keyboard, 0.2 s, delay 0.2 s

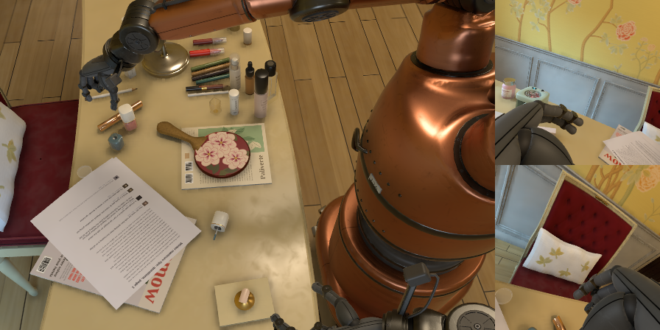R -298 707 647, -8 98 -19, -92 0 39, 30, tips 13 10 104, 12 68 105, 5 37 62, -8 34 55. L 71 627 202, -59 42 69, 76 0 65, 61, tips 12 -2 104, 20 -76 106, 5 -76 106, -9 -34 55. Camera 1619, 0 82 57, 100 0 0

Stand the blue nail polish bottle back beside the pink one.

esc
